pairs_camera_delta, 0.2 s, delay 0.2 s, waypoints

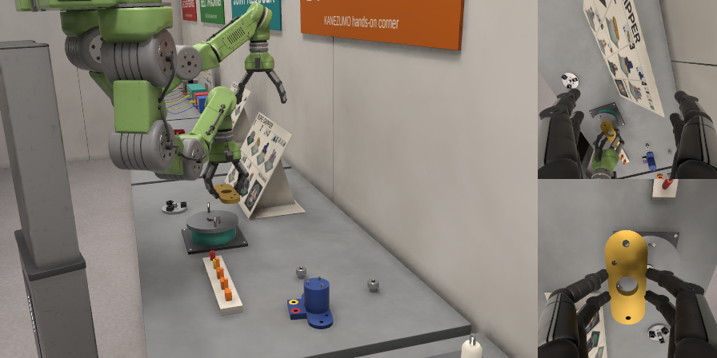R -122 33 1572, 4 95 30, -95 13 -28, 49, tips 18 -33 146, 18 32 146, -18 32 146, -18 -32 146. L -25 -258 1766, 4 95 30, 99 0 -12, 126, tips 18 74 147, 18 -74 147, -18 -74 147, -18 74 147. Base. Camera 645, -3 -95 -30

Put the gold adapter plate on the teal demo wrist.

R: position x=-45 y=+36 z=+5 rotation rx=-0.2 ry=+2.2 rz=+0.9 grip=-15 thumb thumb_x=+0 thumb_y=+11 thumb_z=-3 index index_x=+0 index_y=-16 index_z=-4 middle middle_x=+0 middle_y=-16 middle_z=-4 ring ring_x=+0 ring_y=+16 ring_z=-4 | L: position x=+1 y=+0 z=-1 rotation rx=+0.2 ry=+0.4 rz=+0.3 | base forward=+0 left=+0 turn_left=+0.0
